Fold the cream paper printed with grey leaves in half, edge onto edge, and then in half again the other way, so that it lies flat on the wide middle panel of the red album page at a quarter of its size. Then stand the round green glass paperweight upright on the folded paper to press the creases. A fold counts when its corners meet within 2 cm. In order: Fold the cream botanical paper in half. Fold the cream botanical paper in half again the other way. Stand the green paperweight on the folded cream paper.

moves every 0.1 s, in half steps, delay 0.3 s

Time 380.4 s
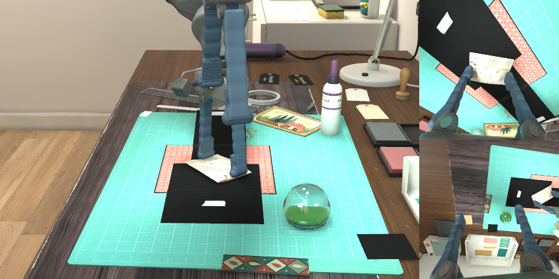C522 R503560423500600500479500598124e458490353 L504615498501600500441500581081e443508538

hold
hold
L488544504500500500490
hold
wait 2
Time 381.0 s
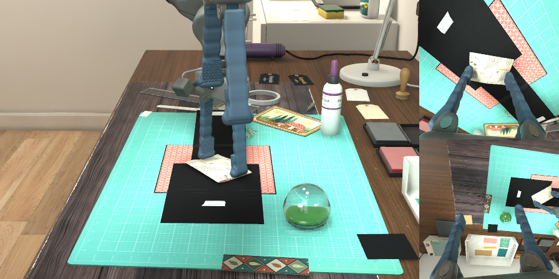C522 R503560423500600500479500598124e458490353 L504615498501600500441500581081e443508538

hold
L490546503
L490544503
L490544503499502502500
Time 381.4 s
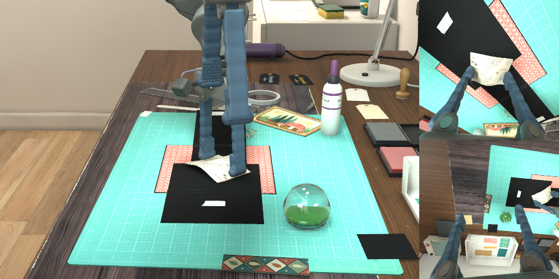C522 R503560423500600500479500598124e458490353 L504615498501600500441501581075e443508538

L490544503499502502508
hold
hold
hold
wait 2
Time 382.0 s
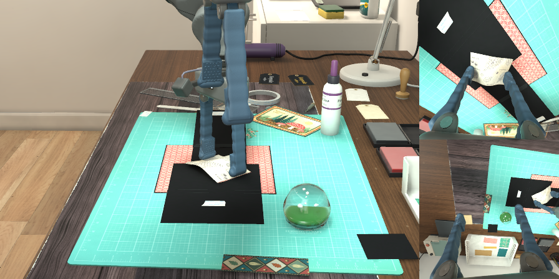C522 R503560423500600500479500598124e458490353 L504615498501600500441500581075e443508538

hold
L488544504499500502490
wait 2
L488544502499500502490
hold
L490544503500502500495
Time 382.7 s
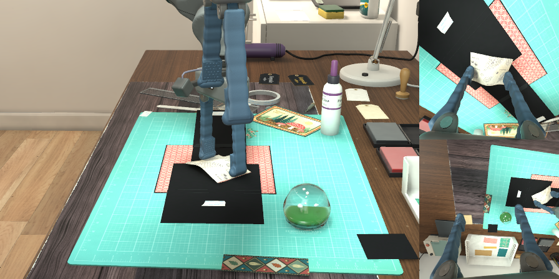C522 R503560423500600500479500598124e458490353 L504615498501600500441500581074e443508538

hold
hold
hold
L490544503499500502500
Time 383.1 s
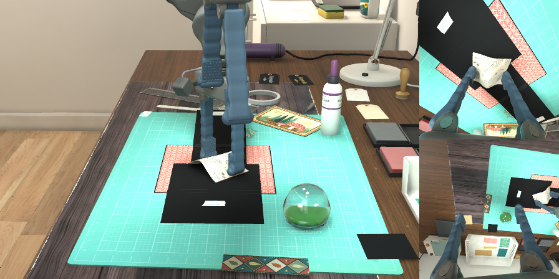C522 R503560423500600500479500598124e458490353 L504615498500600500441500581065e443508538

hold
hold
hold
L488544502500500500490
L488544502500500500490
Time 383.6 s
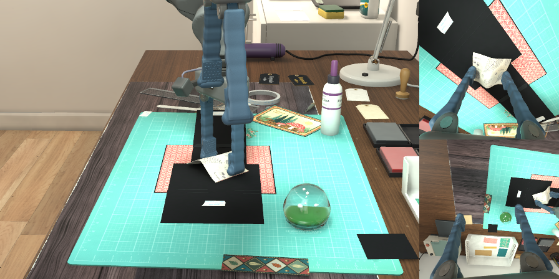C522 R503560423500600500479500598124e458490353 L504615498501600500441500581065e443508538

L488544504499500502490
hold
L490546503499502502493
L490544503
hold
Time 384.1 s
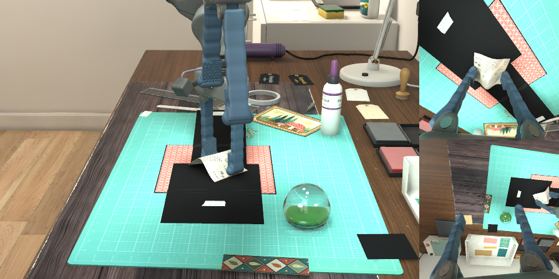C522 R503560423500600500479500598124e458490353 L504615498501600500441501581057e443508538

hold
hold
hold
hold
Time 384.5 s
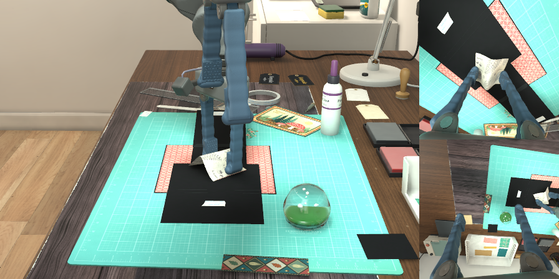C522 R503560423500600500479500598124e458490353 L504615498500600500441501581053e443508538

L490544504502500501496
L490544504502500501509
hold
hold
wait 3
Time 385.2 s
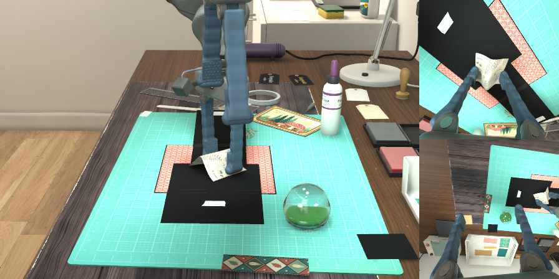C522 R503560423500600500479500598124e458490353 L504615498501600500441501581053e443508538

L488524504499500502490
L488504504
L490496503
L493494501501500503490
L497496501502500501490
L498496499500500500490
L498498499500500500490
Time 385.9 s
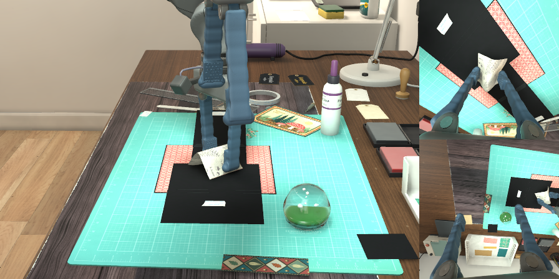C522 R503560423500600500479500598124e458490353 L503614499501600500441501581045e443507540

L500500500500500500490
L500500500500500500490
L500500500500500500490
L500500500500500500492
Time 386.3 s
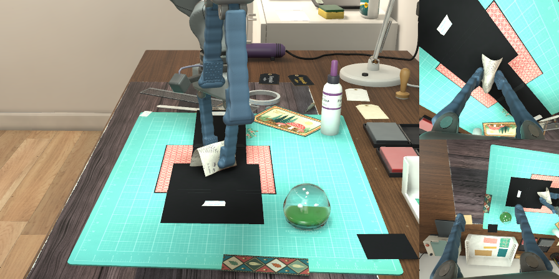C522 R503560424500600500479500598124e458490353 L503613499500600500441500581025e443507540

L500500500500500500493
hold
L500500500500500500495
L500500500500500500540
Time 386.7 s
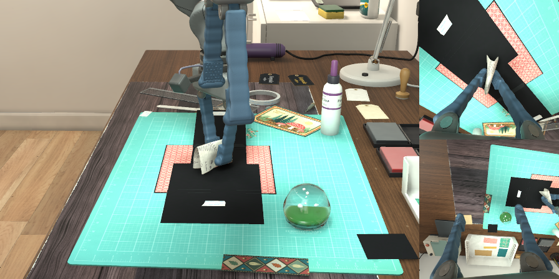C522 R503560423500600500479500598124e458490353 L503613499500600500441500581006e443507540

L500500500500500500540
L500500500500500500540
L500500500500500500540
L500500500500500500540
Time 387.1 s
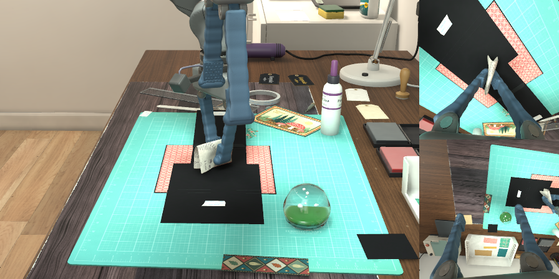C522 R503560423500600500479500598124e458490353 L503613499500600500441500581002e443507540

L500500500500500500519
hold
hold
hold
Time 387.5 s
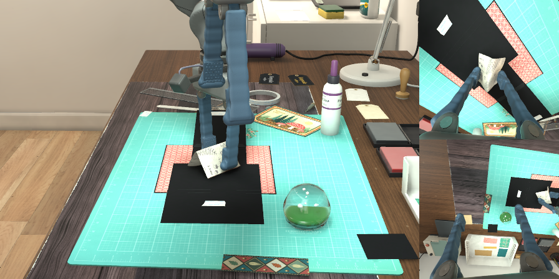C522 R503560423500600500479500598124e458490353 L503613499500600500441500581042e443507540

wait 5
L500490500
L500476500
L500468500
hold
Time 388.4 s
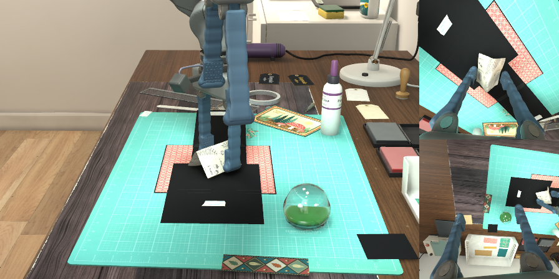C522 R503560423500600500479500598124e458490353 L503613499500600500441500581060e443507540

hold
hold
hold
L493500495500500500460
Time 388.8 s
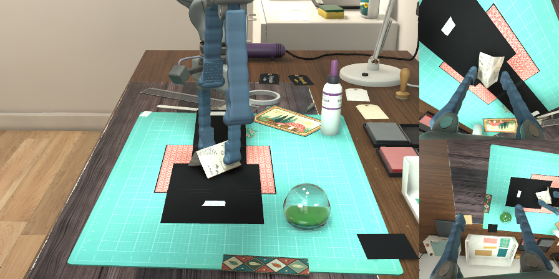C522 R503560423500600500479500598124e458490353 L503609499500600500441500581060e442504541

L489500491500500500460
L489500491500500500460
hold
L498500499500500500460
L500500500500500500477
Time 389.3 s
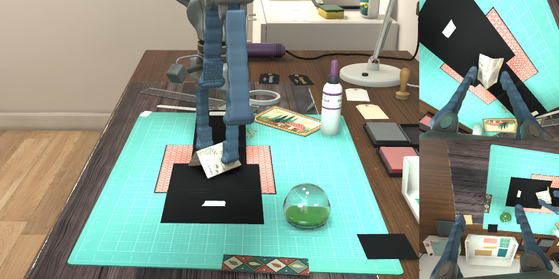C522 R503560423500600500479500598124e458490353 L501609498500600500441500581057e442503541

hold
hold
hold
L500476500
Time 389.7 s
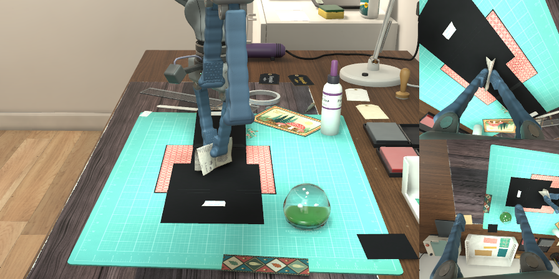C522 R503560423500600500479500598124e458490353 L501609497500600500441500581004e442503541

L500456500498500499500
L501450492490500492500
L502466486480500485500
L502486479470498477500
L505496478466498473500
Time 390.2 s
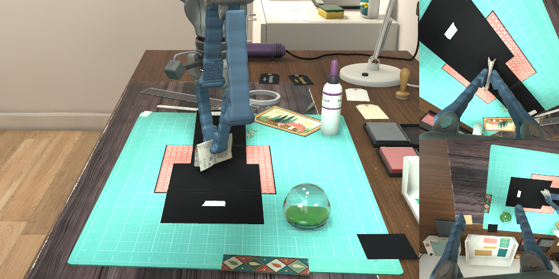C522 R503560423500600500479500598124e458490353 L501608497500600500441500581003e442501542

L503504477462498472500
L503506476462498472500
L503508476462498472500
L503506476463496470500
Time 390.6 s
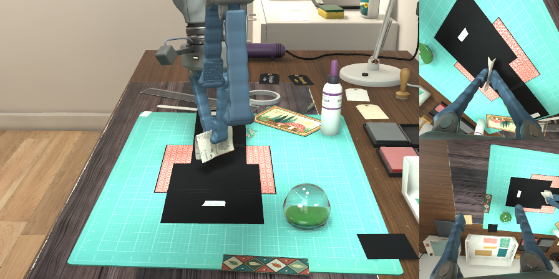C522 R503560423500600500479500598124e458490353 L501602495511598486442518579003e437501552

L505506476463496470500
L505506478461498469500
L504506480461498469500
L500506483461498469500
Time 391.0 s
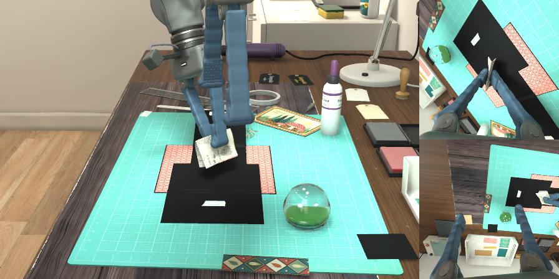C522 R503560423500600500479500598124e458490353 L502603491526590466446543572003e429508563

L496512488461498469500
L491518494463500470500
L490522504466500473500
L488522513471498475500
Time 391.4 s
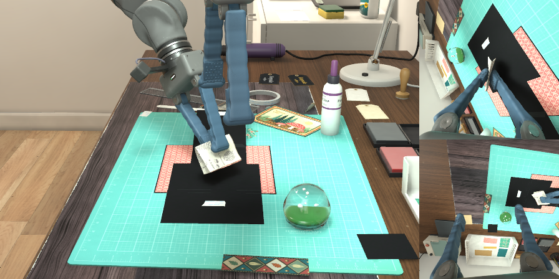C522 R503560423500600500479500598124e458490353 L502604487541575448454566559003e420519571

L490520515476498479500
L490516515483498484500
L494510510489498489500
hold
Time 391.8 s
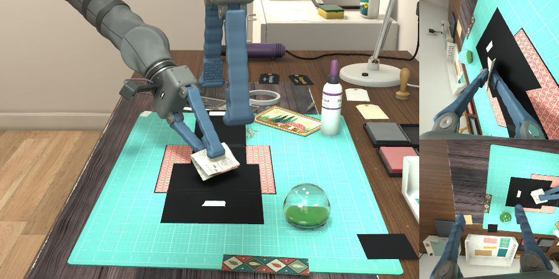C522 R503560423500600500479500598124e458490353 L501607487551556435465583544003e409534575

L500500500
hold
hold
hold
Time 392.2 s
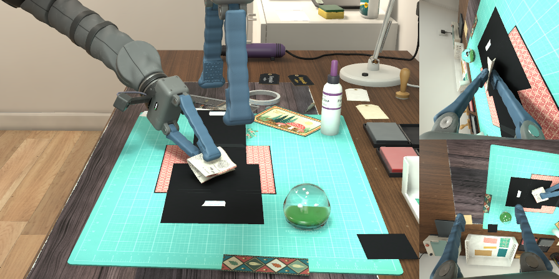C522 R503560424500600500479500598124e458490353 L500609489555547431470588537003e399545575

L500500500500500500523
hold
hold
hold
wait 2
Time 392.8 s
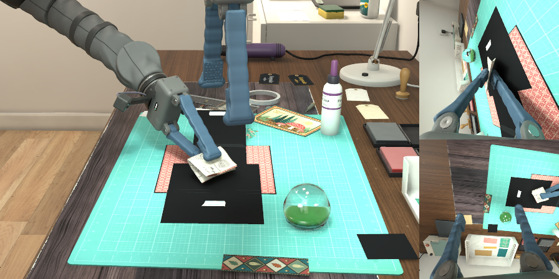C522 R503560423500600500479500598124e458490353 L500609489555547431471588537004e399545575

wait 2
L496494505498500499514
L489488511
L484484519
L479480524
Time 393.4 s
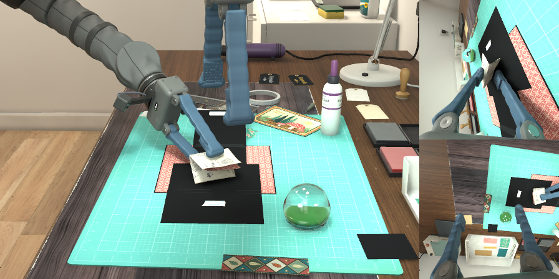C522 R503560423500600500479500598124e458490353 L500609489555547431471588537026e399546575

L474476533
L466470542502502501500
L454460555503502503500
L447452562508502507500
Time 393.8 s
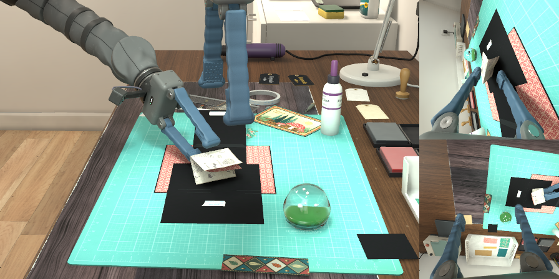C522 R503560423500600500479500598124e458490353 L497607492556547431471588536040e396544577

L450456555519502516500
L460466544531502525500e512394535
L466470540540500534500
L463468550548500541500
